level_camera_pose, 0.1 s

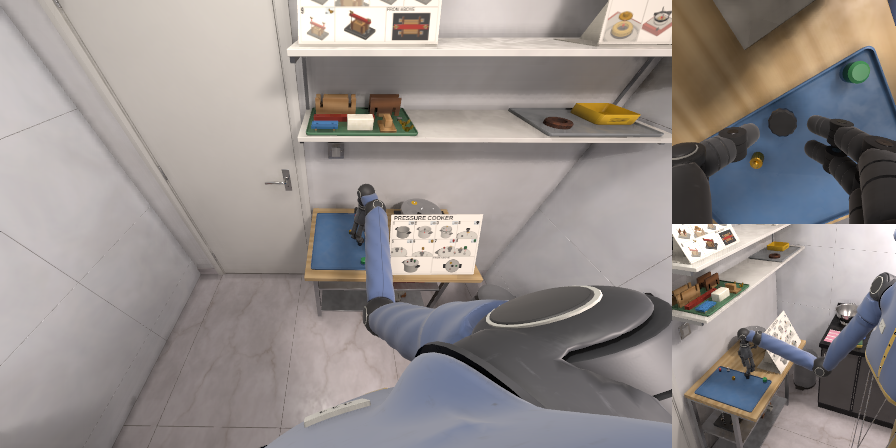R 133 853 803, 0 100 1, -57 1 -82, 51, tips 0 -39 176, 15 35 178, -15 35 178. Base. Head -26 44. Camera 951, 0 70 71, 100 0 0
R533713451500600501443501418051t500500500i500500500m500500500 B500500500 E500500

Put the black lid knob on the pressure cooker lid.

R533713451500600501443501418054t500499500i500503500m500503500 E501500
